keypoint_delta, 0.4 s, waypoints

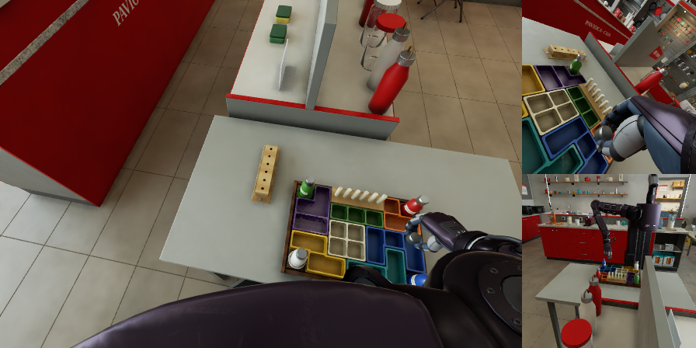R 342 536 135, 0 100 0, -16 0 99, 18, tips 12 23 104, 20 54 106, 5 53 105, -8 34 48, -18 34 44. Base. Camera 700, 0 88 48, 100 0 0

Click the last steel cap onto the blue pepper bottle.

R545518420498500513503501484t502519493i498490496m500491497r500500501l500500500 B500500500
